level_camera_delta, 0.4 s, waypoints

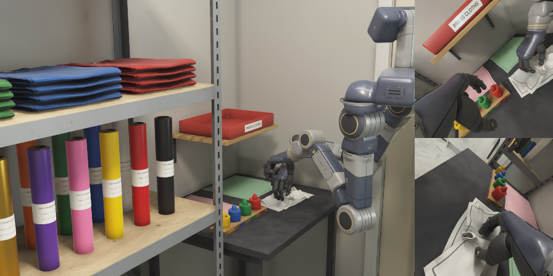R 304 714 2022, -1 100 0, -71 0 -70, 29, tips 15 26 124, 24 68 126, 6 71 125, -10 41 64, -21 40 58. L 249 576 1803, -14 98 15, 67 21 -71, 68, tips 15 -5 124, 24 -88 125, 6 -88 125, -10 -40 67, -21 -39 60. Base. Camera 1490, 0 22 97, 100 2 0

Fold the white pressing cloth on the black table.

R500503500500500500558t500470499i500530498m500526498r500500501l500500502 L500500500500500500499t500500500i500500500m500499500r500500500l499500499 B500500500
